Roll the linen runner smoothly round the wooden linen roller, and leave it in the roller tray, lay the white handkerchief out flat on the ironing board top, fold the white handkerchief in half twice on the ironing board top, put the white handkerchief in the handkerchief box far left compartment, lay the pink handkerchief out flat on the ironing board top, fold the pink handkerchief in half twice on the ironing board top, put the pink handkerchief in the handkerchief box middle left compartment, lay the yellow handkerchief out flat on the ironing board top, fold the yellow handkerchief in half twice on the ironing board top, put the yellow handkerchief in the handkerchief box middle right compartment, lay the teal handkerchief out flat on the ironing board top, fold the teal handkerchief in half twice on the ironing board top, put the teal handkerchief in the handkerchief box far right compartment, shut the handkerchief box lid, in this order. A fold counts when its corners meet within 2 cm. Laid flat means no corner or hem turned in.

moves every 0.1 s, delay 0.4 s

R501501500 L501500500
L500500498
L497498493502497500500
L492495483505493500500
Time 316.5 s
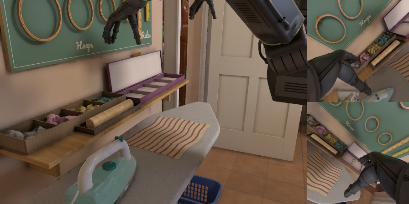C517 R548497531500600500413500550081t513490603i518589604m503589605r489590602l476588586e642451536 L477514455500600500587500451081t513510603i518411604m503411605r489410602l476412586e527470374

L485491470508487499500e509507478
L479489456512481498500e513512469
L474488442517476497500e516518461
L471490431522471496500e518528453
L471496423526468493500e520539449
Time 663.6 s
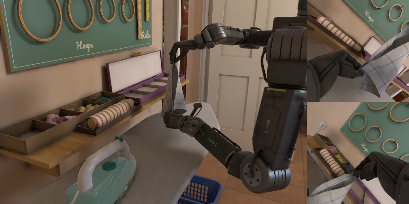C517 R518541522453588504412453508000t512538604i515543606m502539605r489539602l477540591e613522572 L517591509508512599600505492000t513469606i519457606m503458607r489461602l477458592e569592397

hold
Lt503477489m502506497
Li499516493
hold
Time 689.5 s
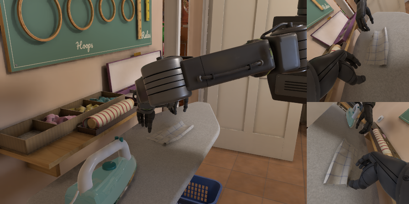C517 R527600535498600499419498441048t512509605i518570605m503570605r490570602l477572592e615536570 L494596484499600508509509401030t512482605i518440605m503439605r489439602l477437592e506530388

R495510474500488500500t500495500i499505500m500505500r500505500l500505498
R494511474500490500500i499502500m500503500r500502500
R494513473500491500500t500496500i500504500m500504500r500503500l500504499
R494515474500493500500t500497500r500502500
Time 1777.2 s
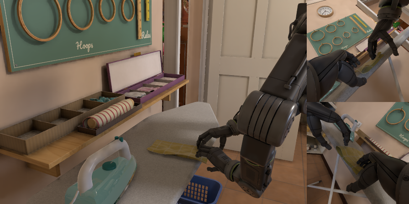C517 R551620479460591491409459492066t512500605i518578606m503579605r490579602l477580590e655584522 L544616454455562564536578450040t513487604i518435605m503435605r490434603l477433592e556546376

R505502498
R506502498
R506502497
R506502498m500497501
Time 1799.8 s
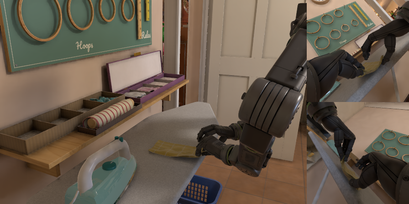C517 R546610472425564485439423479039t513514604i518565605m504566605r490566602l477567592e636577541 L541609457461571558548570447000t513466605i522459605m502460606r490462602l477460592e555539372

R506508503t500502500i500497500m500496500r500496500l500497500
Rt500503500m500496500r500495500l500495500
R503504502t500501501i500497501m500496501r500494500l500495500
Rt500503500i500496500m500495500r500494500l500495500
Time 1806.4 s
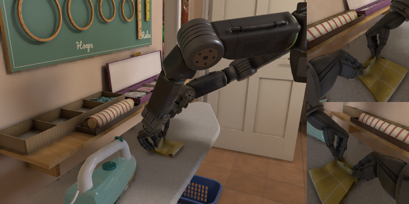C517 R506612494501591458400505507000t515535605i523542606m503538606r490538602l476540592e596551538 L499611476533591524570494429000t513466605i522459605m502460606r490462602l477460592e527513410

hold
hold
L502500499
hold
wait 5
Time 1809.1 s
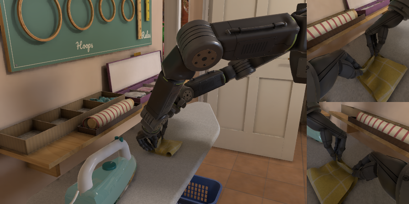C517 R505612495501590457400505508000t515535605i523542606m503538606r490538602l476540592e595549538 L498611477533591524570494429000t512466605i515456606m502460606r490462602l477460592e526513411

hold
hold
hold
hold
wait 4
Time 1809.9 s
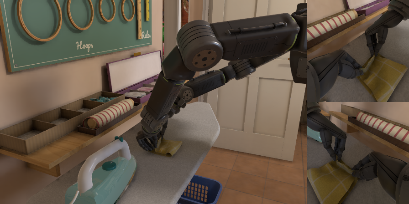C517 R504612495501590457400505508000t515535605i523542606m503538606r490538602l476540592e595549538 L498612477533591524570494429000t513465605i517456606m502461606r490462602l477460592e526514411

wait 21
R501501500 L501500500500501499500t502477490
Rt500519492i494489495m501496497r500501500l500501500 L501501500t501482493i500512495m502505497r500498500l500499500
Rt499505497i495498498m500504499r500507500l500506500 Lt500496497i501501498m501497498r500492500l499493501
R502501500501499501500t498502499i496499499r500505500l499504500 Lt499499499i500501499m501496499r500494500l500495500
Rt499494500i497503499m500509500r500508500l500509500 Lt499506500i499496499m501490500r500490500l500492500
R502501500t499496500i498500499m501505500r500503500l500503500 L501501501t499504500i499499499m501494500r500497500l500496500
R500501501t500491500i498506499m501510500r500508500l501506500 L499501502t499510500i499493499m501490500r500493500l499492500
R497501502t500497500i499503500m500502500r500503500l501502500 L496502504t500503500i500498500m500498500r500498500l500496500
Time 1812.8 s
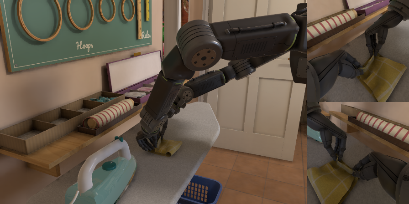C517 R504612495501590457400505508000t513536605i520545606m503541605r490541602l476543592e595549538 L498612477534591524570493429000t514465604i519454606m503459605r490458602l476457592e526513412

R494501504t500494500i500507500m500506500r500507500l500506500 L494502505t500507500i500493500m500494500r500493500l500493500
R493500505t500493500i500507500m500506500r500508500l500509500 L493501506t500505500i500494500m500495500r500493500l500493500
R492500506t500494500l500507500 L493501506t500505500m500495500l500494500
R493500505i500504500l500505500 L493500506
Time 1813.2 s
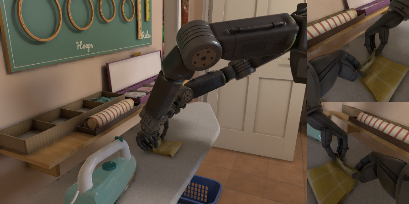C517 R504613496500591458400504507007t512529605i517548605m504550605r490548602l476549592e595549538 L498612477534591524570493429009t512472604i517450605m504449605r490451602l476449592e526514412

R492500505 L494500506e500505506
R493500505t500499500i500501500m500501500r500501500l500502500 L494499505t500501500m500499500r500499500l500499500
R494498504503502502500 L495498504501499503500
R497496504505503504500t500498500i500501500m500501500r500501500 L495496502501499506500t500502500i500499500m500499500r500499500l500499500
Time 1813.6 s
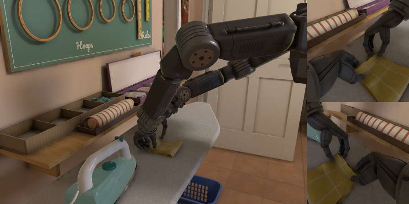C517 R502613497500591458400504507021t512523605i517555605m504556605r490556602l477557592e593549535 L496612479534591524570493429021t512477604i517444605m504444605r490444602l477442592e526514415

R499491503507504505500 L497491501501499509500t500501500m500499500r500499500
R500486503508505506500i500502500m500501500r500501500l500501500 L498486500501499510500t500502500i500498500m500499500r500499500l500499500
R501482503508505506500m500501500e503495522 L499481499501499511500m500499500r500499500l500499500
R502480502508505506500e503495521 L498479498502499510500
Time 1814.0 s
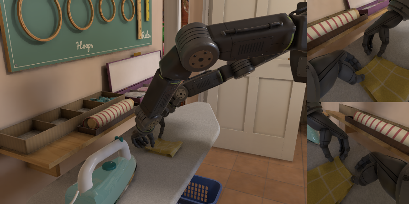C517 R499613499500591459400503508023t512522605i517557605m504557605r490558602l477559592e592547532 L493612480533591525570494429022t512478604i517443605m504443605r489443602l477441592e526515417

R502484502506504505500 L498483498
L499489499501500504500
hold
hold
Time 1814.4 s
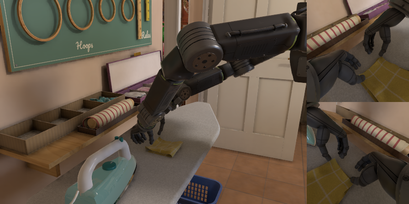C517 R499608500492594466401497513025t512521605i517559605m504558605r490559602l477560592e592546536 L492608480523594526571502430026t512480604i517441605m504442605r489441602l477440592e527515411

hold
hold
R503502499501501505500t500497500i500502500m500503500r500503500l500503500 L503503503503498504500t500502500i500498500m500497500r500497500l500497500
R504504498502503510500 L503505504507497508500t500503500i500497500l500496500
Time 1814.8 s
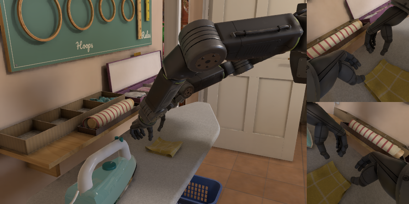C517 R499605500488595471402493516026t512521605i517559605m504558605r490559602l477560592e593545540 L491604480518595527571506430026t512480604i517441605m504442605r489441602l477440592e527513406

R504506498502504514500t500495500i500504500m500504500r500504500l500505500 L503507505509495511500t500504500i500496500m500496500r500496500l500496500
R504507497502505516500t500498500i500502500m500502500r500502500l500502500 L501506503511494513500
R504507497502505516500t500495500i500505500m500504500r500504500l500504500 L500506501511493514500t501504500i500496500m500496500r500496500l500496500
R504508497502505515500 L499508498511493513500
R503509498502504512500r500503500 L497508496508494510500
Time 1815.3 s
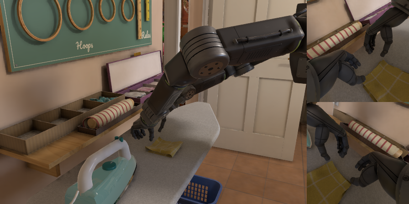C517 R499606500483595472402487517030t512518605i517561605m504561605r490561602l477563592e594547541 L492605481514594530572511431030t512482604i518439605m503439605r489439602l477437592e528517404

R502510499 L498510496
R501511500 L498510498t500501500
R500512501 L499512500
R500512501 L500512501
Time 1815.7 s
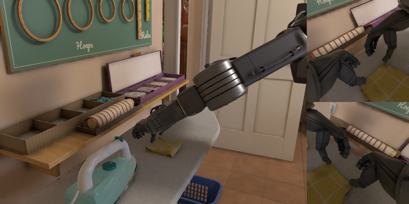C517 R499607500467591476407471521039t512514605i517565605m503565605r490565602l476567592e600554540 L492607483500591541573528438038t513486604i518435605m503435606r489435602l477433592e536534394

R500511500 L501511500500500501500
R501509500
R501505499 L502504500
hold
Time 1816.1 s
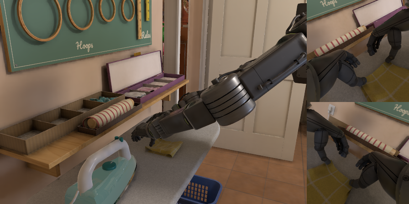C517 R499611500462590477408467523040t512513605i517566605m503565605r490566602l476567592e602558537 L491610482496590544573532440040t513487604i518435605m503435606r489434602l477432592e541541392

hold
Rt501500500 L501501500
hold
hold
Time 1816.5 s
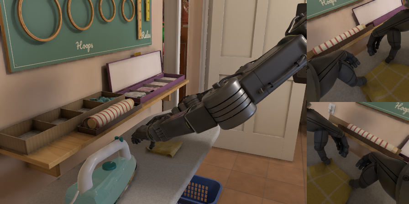C517 R499613499462590477408467523040t512513605i517566605m503565605r490566602l476567592e602559535 L491612482495590543573533440040t513487604i518435605m503435606r489434602l477432592e542544393

R501501500
L501501501
hold
R501502500 L501502501
L501502501
hold
L501502501
R500501500t500499500
L501502500
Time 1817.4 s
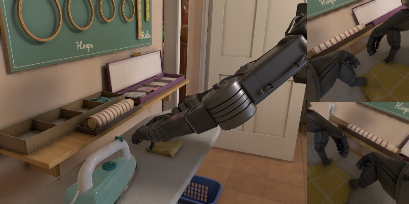C517 R499613499462590477408467523040t513513604i517566605m503565605r490566602l476567592e602559535 L491613482495590543573533440040t513487604i518435605m503435606r489434602l477432592e542544394

L502502499
R500501500 L503502498
L503502497
R499501500t500499500 L504502497t499502501
L504502497
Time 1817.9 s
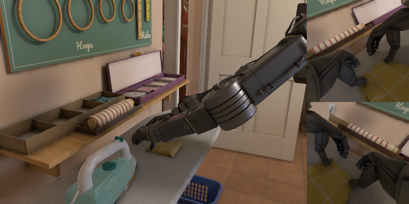C517 R499613499462590477408467523040t513513604i517566605m503565605r490566602l476567592e602559535 L491613482495590543573533440039t513487604i518435605m503435606r489434602l477432592e542545394

L504502497t499504501
L504503497
R499501500 L503503497t499506500
L503503497t499507500
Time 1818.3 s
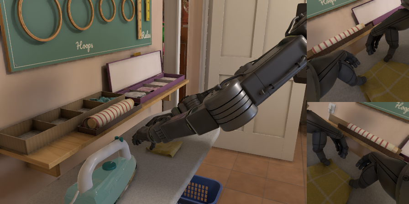C517 R498613499462590477408467523041t513513604i517566605m503565605r490566602l476567592e602559535 L491613482495590543573533440037t513484604i518435605m503435606r489434602l477432592e542545393

Lt498509500
hold
Lt498510501
Rt500501500 Lt498510501
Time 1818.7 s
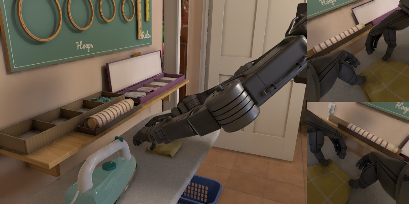C517 R498613499462590477408467523041t513512604i517566605m503565605r490566602l476567592e601559534 L492613481495590543573533440035t513483604i518435605m503435606r489434602l477432592e543545392

L502503499t497511500
L502503499t497512500
hold
Lt497512500
Lt497513500
hold
R501498499t499501501 L502500499t496513500
R501494499 L502496499t496513500
R501490500 L502492498t496513500
R501487500 L501489498
R503486502502501500500t500500499 L500486497500501500500
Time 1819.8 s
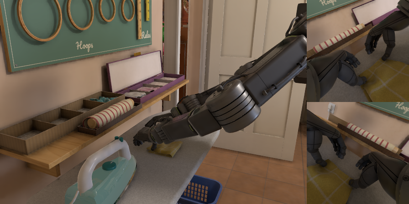C517 R498613499462590477408467523040t513513604i517566605m503565605r490566602l476567592e601559534 L492613480495590543573533440038t513485604i518435605m503435606r489434602l477432592e543545392

R506485504504504500500t500499499 L499483496499502500500t501495500
R509484509506507499500 L497480493497503501500t503490500
R512482513507508499500 L497478490496503501500t503490500
R516481520507509499500 L496476486496503501500
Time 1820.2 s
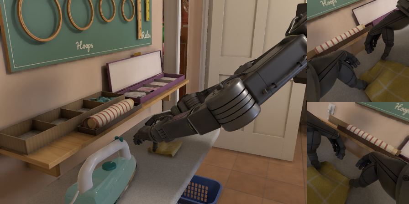C517 R498611499462590477408467523040t512514605i517566605m503565605r490566602l476567592e601559536 L493611480495590543573533440049t510497605i518435605m503435606r489434602l477432592e543544390

R520481524507508499500e511499523 L495473484496503501500
R517486521506507499500 L496478486
R512491513
hold
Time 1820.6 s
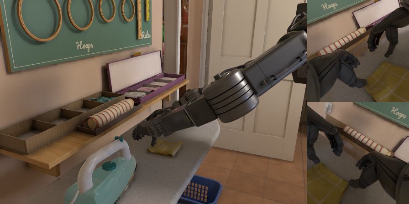C517 R500606501462591483409466526040t512513604i517566605m503565605r490566602l476567592e603559539 L492606478496591541572532438043t512490604i518435605m503435606r489434602l477432592e540537389

L500499498
hold
hold
R508500489500502496500 L500496497499502500500
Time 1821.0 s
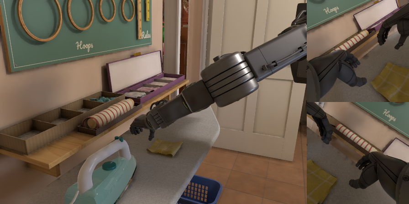C517 R505601508462592492411465530041t512513604i517566605m503565605r490566602l476567592e606558544 L490599474496592539570530435040t512488604i518435605m503435606r489434602l477432592e538528386

R515500478500503493500l500501500 L499491493499503500500
R520501469500505490500 L499487490499505500500
R522502467500505488500 L500486489498505500500
R521502466500506488500 L502485488498505500500
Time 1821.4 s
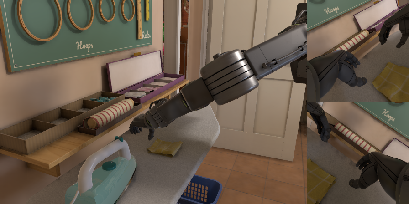C517 R505601509462592493411465531041t512513604i517566605m503565605r490566602l476567592e606558545 L490598474496592538570530435040t512488604i518435605m503435606r489434602l477432592e538527386

R520503468500506488500m500501500e489500479 L503485487498505500500
R517503468500506488500e485495479 L504484486498505500500
R515503469501506488500e481489480 L504483486498506500500
R513505471501505487500e480486480 L505482485498506500500
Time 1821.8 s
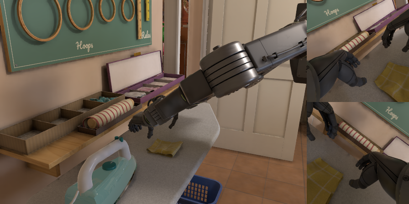C517 R510601501469595495410473535041t512513604i517566605m503565605r490566602l476568592e605560541 L490595471497593538567529432040t513487604i518435605m503435606r489434602l477432592e537522385

R512506474501505488500e480484481 L506482485498506500500
R512507475500504491500e483485484 L507482484497507499500
R511507476e486487486 L509481482497509499500
R510509476e491493485 L511480480497510498500e507474491
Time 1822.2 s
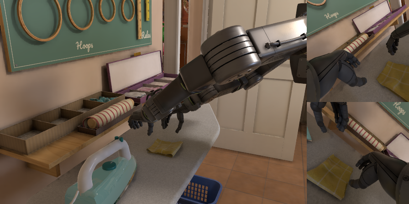C517 R515602491481598496410484540041t512513604i517566605m503566605r490566602l476568592e602559535 L490590467499593536563528428040t513487604i518435605m503435606r489434602l477432592e537515383

R508512478e495499484 L512479479496511498500e512483484
R506515481 L513482482496511497500e513491483
R504516486 L512486485495510497500e511496486
R502515492501500501500 L509491489496507498500
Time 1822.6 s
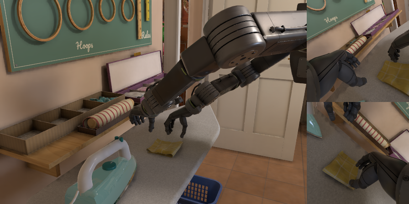C517 R519604483491600497411493545041t512513604i517566605m503566605r490566602l476568592e596555530 L492585462502594534558526423040t513487604i518435605m503435606r489434602l477432592e538506381

R502515497501500502500 L507494493
R502514499501500503500
R502514501501500503500t500501500 L505498498e504502495
R502514501502500504500m500499500 L505499498e504504495
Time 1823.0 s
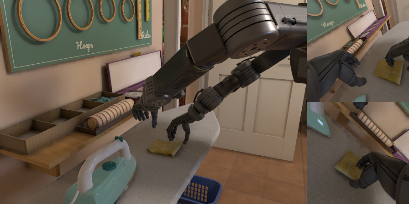C517 R521608477492600497411494545041t512513604i517566605m503566605r490566602l476568592e595555525 L496579456507595530549523416040t513487604i518435605m503435606r489434602l477432592e541502376

R501513501 Le503505496
R501509501
hold
R502502501500500501500
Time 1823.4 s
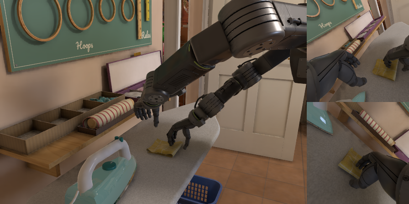C517 R521612476490599499411492545041t512513604i517566605m503566605r490566602l476568592e596556523 L497577454509596528546520414040t513487604i518435605m503435606r489434602l477432592e543501374

hold
hold
R501501500
R501501500t500499500
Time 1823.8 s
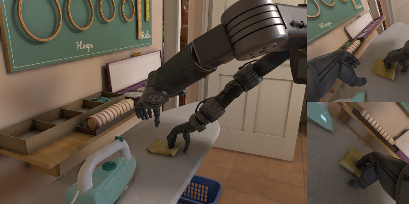C517 R521615476488599500411489545040t512513604i517566605m503565605r490566602l476568592e597557522 L498577454509596528546520414040t513487604i518435605m503435606r489434602l477432592e544502373

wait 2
Rt501499500
Rt501501500i500499500r500495500l500495500
R501502501t501508500i500496500m500498500r500494500l500494500
R500502502t501513498i500493499m500496499
R499502502501500501500t502519496i500491499m500494499r500497500l500497500
R498502502t501514497i500492499m500494499r500497500l501496500
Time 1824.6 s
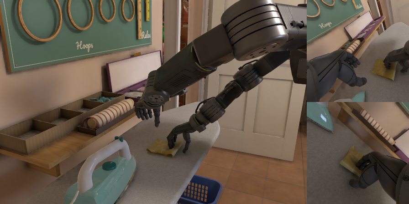C517 R521615477487599500411489545040t512513604i517566605m503565605r490566602l476568592e597558522 L498577454509596528546520414040t513487604i518435605m503435606r489434602l477432592e544502373

R498501501t501511497i500493499m500494499r500496500l501495500
R498500501501500502500t499491503i500502501m500500501r500498500l500498500
R498500501t499492503i500503501r500497500l500497500
R498500502500500501500t499500501i500499500m500500501r500497500l500497500
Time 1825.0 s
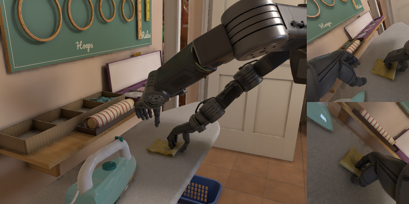C517 R521616477487599500411489545023t513525603i517559604m504562605r490560602l476562592e597558522 L498577454509596528546520414040t513487604i518435605m503435606r489434602l477432592e544502373

R498500502498500498500t501513496i500493498m500496499r500497500
R497500502497500496500t501516495i500491498m500495499r500497500
R497499502497500494500t501512496i500493499m500495499l500498500
R498499503497500494500i500495499r500497500l500497500
